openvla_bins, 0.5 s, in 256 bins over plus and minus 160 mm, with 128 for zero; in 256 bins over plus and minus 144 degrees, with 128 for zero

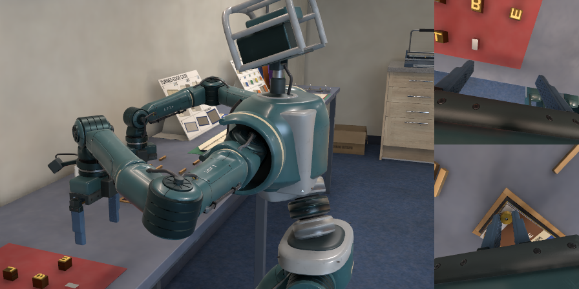R -246 120 1552, 1 97 26, 87 -13 48, 20. L -252 175 1041, -1 96 26, 38 -24 89, 109. Base. Camera 557, 0 -97 -26

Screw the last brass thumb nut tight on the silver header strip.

127 127 128 128 166 138 24 128 128 128 128 128 128 253 128 128 128
